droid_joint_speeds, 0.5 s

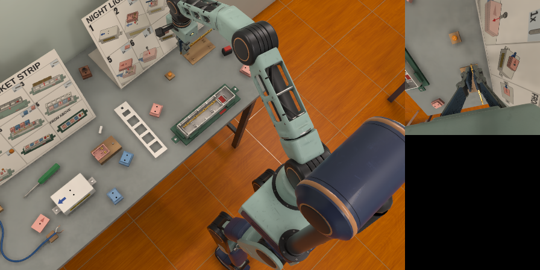R joints 15 60 9 64 -13 56 -92, 657 -133 69, 0 -6 -100, 100 -1 0, 6. Torso joints 386. Base. Camera 26 489 1467, 23 -29 -93, -69 -72 6

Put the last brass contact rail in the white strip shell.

[-0.02, -0.31, 0.03, 0.57, 0.02, -0.24, 0.11, 1.00, 0.000, 0.000, 0.000, 0.000]
